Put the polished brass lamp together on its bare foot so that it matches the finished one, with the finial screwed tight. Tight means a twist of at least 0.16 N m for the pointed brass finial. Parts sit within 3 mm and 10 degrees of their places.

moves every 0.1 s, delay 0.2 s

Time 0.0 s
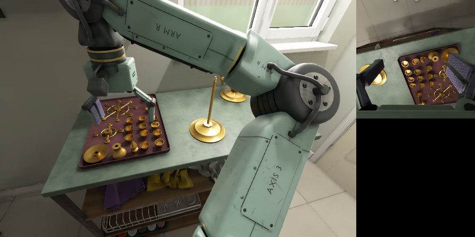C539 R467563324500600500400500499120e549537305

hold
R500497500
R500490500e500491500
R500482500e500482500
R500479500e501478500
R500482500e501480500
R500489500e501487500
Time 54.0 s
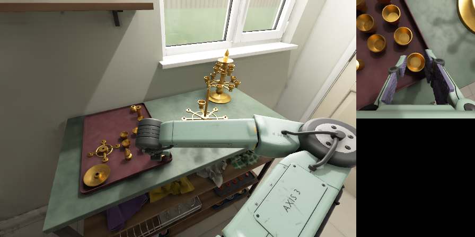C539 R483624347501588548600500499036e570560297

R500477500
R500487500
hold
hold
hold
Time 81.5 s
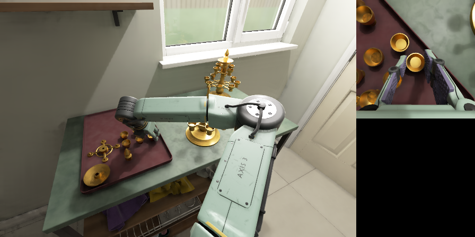C539 R471624374514588545596500471035e548560319

R500482500
R500475500
R500475500
R500482500
R500491500
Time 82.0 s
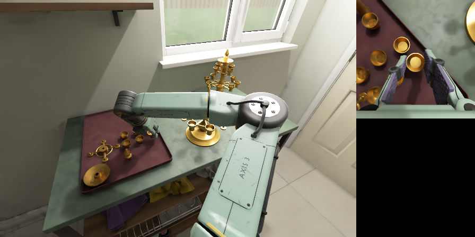C539 R470618374513588545596501471035e548557318

hold
hold
hold
R511490500
R523479500e518494485
R534470500e526506483
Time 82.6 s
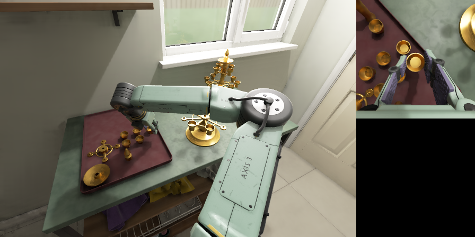C539 R471613373514588545596500471035e548554317

R541465501e530508479
R545466501501501499500e529501474
R548466499
R549471498
R552476498
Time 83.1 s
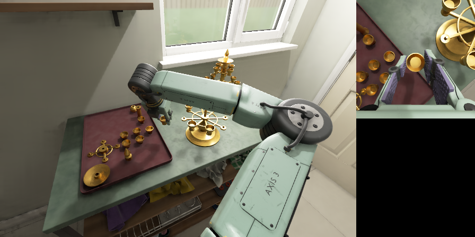C539 R489598373514588546596501471035e561555306

R554484497
R556491495499500500500
R557499494
R558505493e523511460
R554511492e520512461
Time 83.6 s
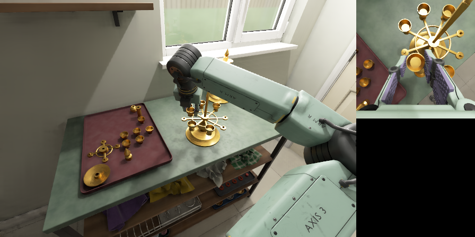C539 R516587372514588546596500471035e575556288

R551515492
R542516493
R532513494499500500500
R516506496
R506502499
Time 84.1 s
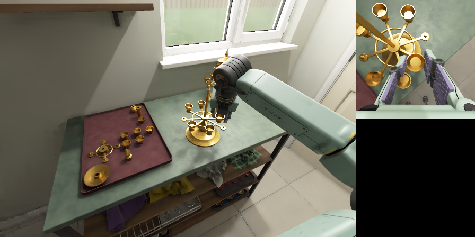C539 R545593367514588546596500471035e585565268

hold
hold
R499502501
R499505501
R500508501
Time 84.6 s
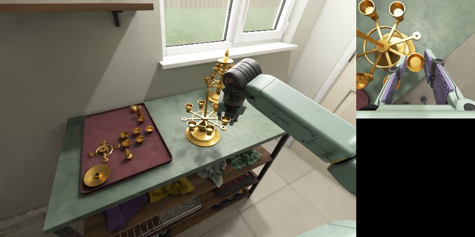C539 R549595367514588545596500471035e586567265

R500509501
R500510500
R500510500
R500506500
hold
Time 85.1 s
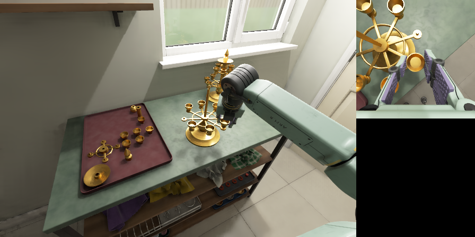C539 R549599367514588545596500471035e587569265

hold
hold
R500501500500500500515
R500500500500500500512
hold
R500500500
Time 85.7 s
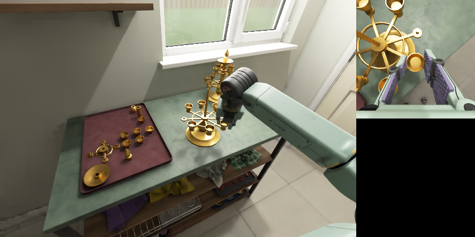C539 R549600367514588545596500471035e587569265

hold
hold
R500494500
R500484500
R496476500
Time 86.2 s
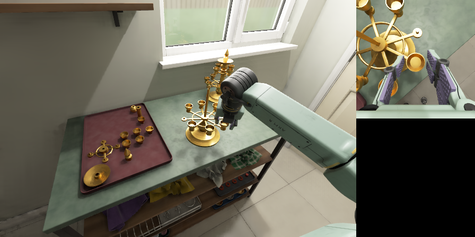C539 R549601367514588545596500471047e587569265

R489474500
R477479499
R460486498
R447491498
R443495499
